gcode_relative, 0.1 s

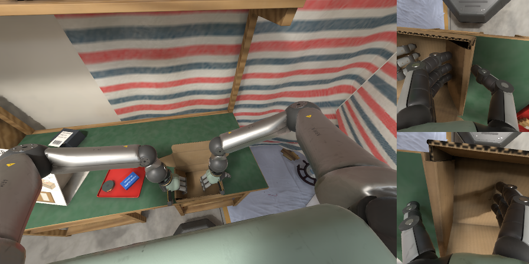R 364 -144 762, 1 -3 -100, -14 99 -3, 126, tips 0 -90 137, 23 64 147, 0 64 147, -23 63 147. L 351 54 792, -1 -21 -98, 4 98 -21, 34, tips 0 24 144, 23 -27 146, 0 -28 146, -23 -28 146. Base. Head -10 50. Camera 130 -14 1489, 63 -11 -77, -17 -99 0

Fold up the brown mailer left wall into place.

T1 M100 (ring) 0.0 1.0 -1.0
T2 G91 G1 X0.0 Y0.0 Z0.0 A0.0 B0.0 C0.0 S28.3
